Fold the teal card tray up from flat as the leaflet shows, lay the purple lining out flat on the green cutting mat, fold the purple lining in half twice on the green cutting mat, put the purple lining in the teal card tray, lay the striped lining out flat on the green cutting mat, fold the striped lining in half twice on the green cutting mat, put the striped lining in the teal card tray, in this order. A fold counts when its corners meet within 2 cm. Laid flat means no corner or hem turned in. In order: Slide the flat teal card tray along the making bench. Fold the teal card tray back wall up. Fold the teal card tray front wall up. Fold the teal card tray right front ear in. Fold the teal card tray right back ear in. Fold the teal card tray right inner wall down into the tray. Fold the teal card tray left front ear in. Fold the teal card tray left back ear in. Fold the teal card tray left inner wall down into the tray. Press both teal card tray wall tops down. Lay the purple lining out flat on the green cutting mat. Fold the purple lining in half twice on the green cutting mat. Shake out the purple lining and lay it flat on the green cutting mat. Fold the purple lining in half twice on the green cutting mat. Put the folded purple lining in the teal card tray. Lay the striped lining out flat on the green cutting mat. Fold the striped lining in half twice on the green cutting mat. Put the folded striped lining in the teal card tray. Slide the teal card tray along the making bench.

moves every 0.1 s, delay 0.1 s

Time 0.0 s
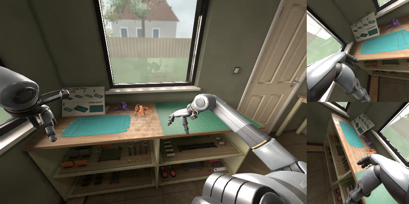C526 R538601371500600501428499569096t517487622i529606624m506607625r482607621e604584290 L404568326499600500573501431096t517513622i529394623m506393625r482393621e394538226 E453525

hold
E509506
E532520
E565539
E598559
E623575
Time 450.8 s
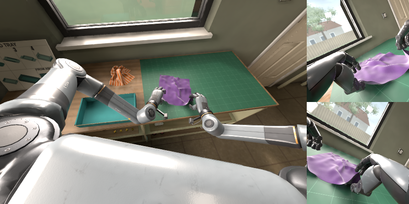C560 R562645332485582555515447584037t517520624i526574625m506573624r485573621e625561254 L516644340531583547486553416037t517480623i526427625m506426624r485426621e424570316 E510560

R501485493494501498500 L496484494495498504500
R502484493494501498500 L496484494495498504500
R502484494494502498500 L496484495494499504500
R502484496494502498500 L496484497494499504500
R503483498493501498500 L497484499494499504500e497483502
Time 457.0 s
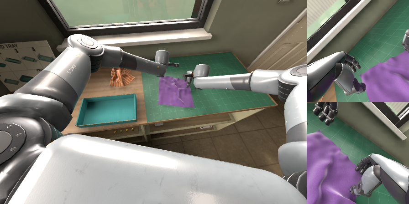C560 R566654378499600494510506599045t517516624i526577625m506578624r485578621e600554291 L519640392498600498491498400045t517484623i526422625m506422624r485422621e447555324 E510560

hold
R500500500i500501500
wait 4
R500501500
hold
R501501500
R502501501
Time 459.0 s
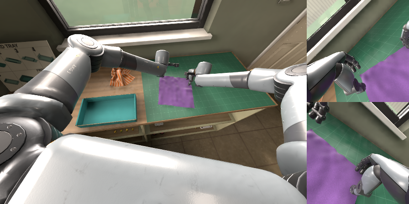C560 R570654383499600494510506599045t517516624i526577625m506578624r485578621e598555292 L519640392498600498491498400045t517484623i526422625m506422624r485422621e447555324 E510560

hold
R501499500i500503500 L500502500
R501497500 L500503500
R501495501i500501500 L500505500
R500493502i500499500 L500505500
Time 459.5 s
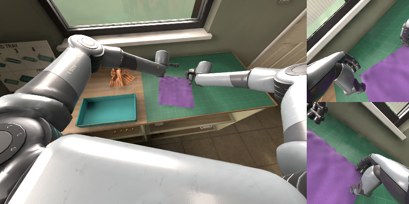C560 R570653383499600494510506599046t517516624i527580625m506578624r485578621e598554292 L519641392498600498491498400045t517484623i526422625m506422624r485422621e447555324 E510560

R500492502501500499500i500498500 L500505500
R500492502502500499500 L500505500
R500493502 L500505500
R500494503502500500500 L500504500
R501495503 L500504500
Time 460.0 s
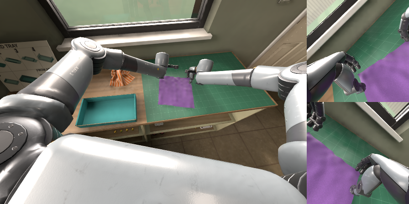C560 R570649384500600496510504599046t517516624i526578625m506578624r485578621e599552292 L519644392498600498491498400045t517484623i526422625m506422624r485422621e447557323 E510560

R501496502501500500500 L500504499
hold
R500498500
R500499500 L500500500
hold
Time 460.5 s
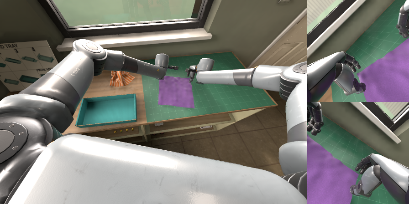C560 R571648385500600497510503599046t517516624i526578625m506578624r485578621e599552291 L519645392498600498491498400045t517484623i526422625m506422624r485422621e448558323 E510560

hold
R500501500 L500501500
R500503500501501500500 L500503500
R500504501 L501504499501500500500
R500504501501500500500 L501504499
R499505500502500500500 L501505500502501500500
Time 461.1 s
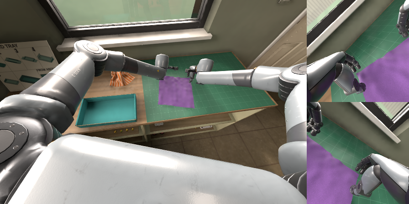C560 R571649385500600498511502599046t517516624i526578625m506578624r485578621e599553291 L519647392499600499491498400045t517484623i526422625m506422624r485422621e448559323 E510560

R499506499 L501505501
R500505500 L500506500
R500505501501500500500 L500506500501500500500
R500505500 L501506500
R500505500 L501505500
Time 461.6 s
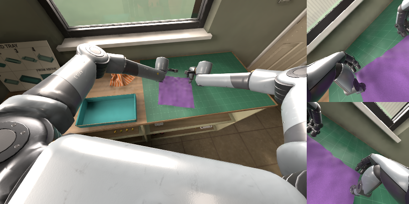C560 R571652386500600501511499599046t517516624i526578625m506578624r485578621e599557291 L519650392498600501490501401045t517484623i526422625m506422624r485422621e449562323 E510560

R500503500 L500504500
R500503500 L500503500
hold
hold
hold
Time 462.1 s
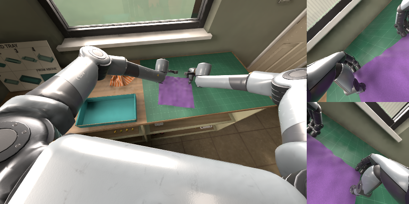C560 R571653386500600501511499599046t517516624i526578625m506578624r485578621e599558291 L520652392498600501490501401045t517484623i526422625m506422624r485422621e450563322 E510560

R500501500 L499500500
R500502500 L499501500
R500503500 L500503500
R500502500 L500503500
R500502499 L500503499
R500503499 L500503500
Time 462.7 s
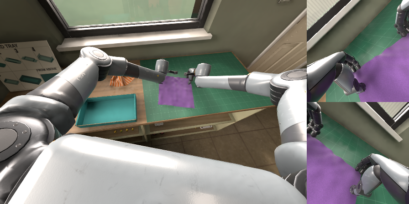C560 R571654386500600501511499599045t517516624i526578625m506578624r485578621e598558291 L519653392498600501490501401045t517484623i526422625m506422624r485422621e450564322 E510560

L500503500
L500503500
L501503500
hold
R500504500
hold
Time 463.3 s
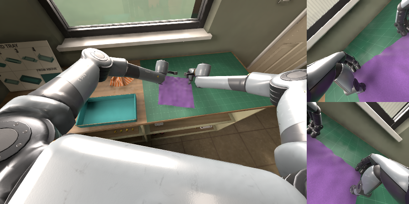C560 R571654386500600501511499599045t517515624i526578625m506578624r485578621e598559291 L520654393498600502490502401045t517484623i526423625m506422624r485422621e450565322 E510560

Ri500500499
Rt500505500i500495500m500495500r500495500 Lt500495500i500505500m500504500r500505500
L500503500
Rm500495500r500495500 Lt500495500i499505500m500504500r500505500
Rt500505500i500495500m500495500r500495500 L500504500t500496500i499505500m500504500r500505500
Ri499494500m500495500r500495500 Lt500496500i499505500m500504500r500505500
